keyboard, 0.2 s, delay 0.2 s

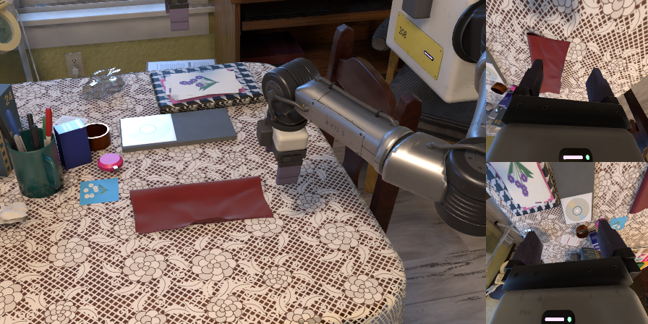R -144 472 1216, 0 100 0, 21 0 -98, 94. L 73 603 848, -4 98 17, 20 18 -96, 74. Base. Camera 1471, 0 58 81, 100 -1 0

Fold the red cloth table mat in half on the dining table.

L> z3
